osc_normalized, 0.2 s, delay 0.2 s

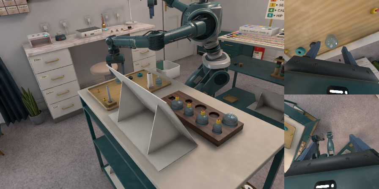R 389 -235 337, 0 0 -100, 0 -100 0, 110. L 570 300 76, 0 0 -100, 100 8 0, 70. Base. Camera 185 1397 558, 18 -85 -50, -98 -16 -9

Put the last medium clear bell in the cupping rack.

[0.000, 0.000, 0.000, 0.000, 0.000, 0.000, -1.00, -0.007, -0.002, -0.092, 0.000, 0.000, 0.000, -0.27, 0.000, 0.000, 0.000]
